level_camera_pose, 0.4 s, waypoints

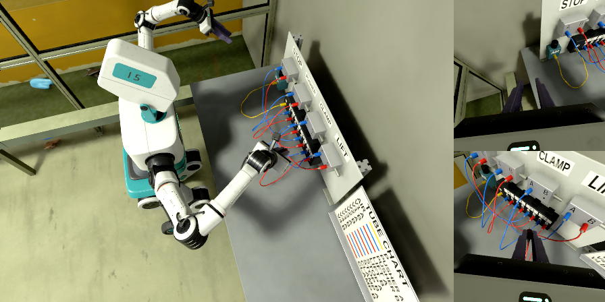R 187 1055 512, 45 75 49, 74 0 -67, 13. L -27 1011 1093, 66 74 6, 10 0 -100, 34. Base. Camera 2109, -3 90 44, 100 3 0
R547764378545575549574500433013 L493753523566574506510500400034 B500500500

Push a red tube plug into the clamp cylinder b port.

R559756391560574530544500410000 L493753523566574506509500400034
